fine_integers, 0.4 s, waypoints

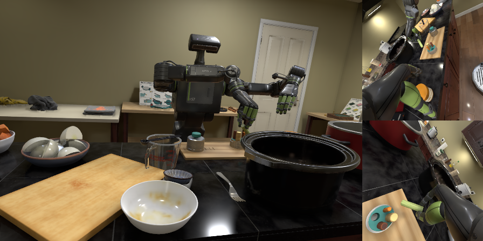R 559 54 132, 9 -15 -99, 87 50 0, 6, tips 15 31 125, 15 60 126, 6 44 67, -10 41 60, -21 40 55. L 378 358 171, 0 0 -100, -64 77 0, 96, tips 15 12 123, 21 -106 124, 4 -106 125, -13 -107 122, -28 -104 102. Base. Camera 1348 -400 325, -95 23 -22, 21 97 8
55861,5370,13207,14942,25893,-1279,576,1529,3138,12468,1548,6005,12572,645,4422,6747,-953,4137,6006,-2119,4016,5457,37809,35806,17097,10719,-29511,15,9600,1502,1197,12309,2110,-10566,12424,400,-10618,12530,-1255,-10691,12154,-2815,-10436,10223,0,0,0

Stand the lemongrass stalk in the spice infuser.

53817,6222,15371,9348,25030,-2228,0,1523,3748,12262,1592,5484,12430,636,4412,6722,-961,4154,5984,-2088,4015,5452,37816,35826,17085,10720,-29511,15,9600,1500,1195,12310,2112,-10562,12425,400,-10616,12531,-1257,-10692,12153,-2816,-10435,10223,4,-6,2
